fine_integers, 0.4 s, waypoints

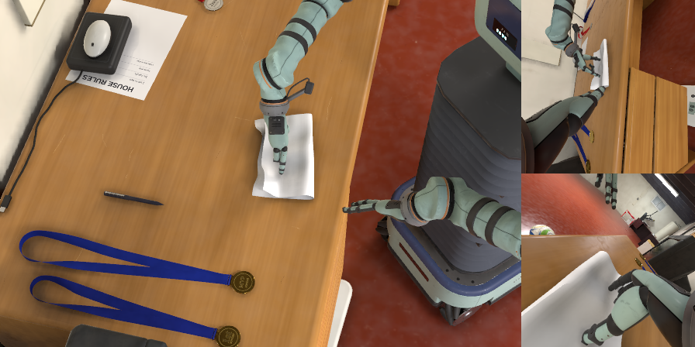R 525 -207 767, 0 0 -100, 55 83 0, 49, tips 13 -3 105, 12 82 105, 6 37 62. L 481 103 838, 38 19 -90, -30 95 8, 24, tips 47 -87 63, 23 -120 81, 4 -127 89. Camera 953 576 2253, -21 -45 -87, -85 52 -6
52530,-20682,76748,-9031,-30055,-45,4949,1267,-286,10473,1220,8189,10517,558,3656,6229,48106,10258,83811,-3849,26877,1934,2399,4717,-8693,6281,2287,-12036,8127,356,-12668,8858

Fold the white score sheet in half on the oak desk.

50086,-24463,76674,-5429,-30916,-54,4904,1263,-286,10474,1236,8129,10532,560,3651,6226,48131,6919,82611,-3579,26927,1643,2406,4697,-8717,6235,2293,-12034,8131,356,-12913,8507
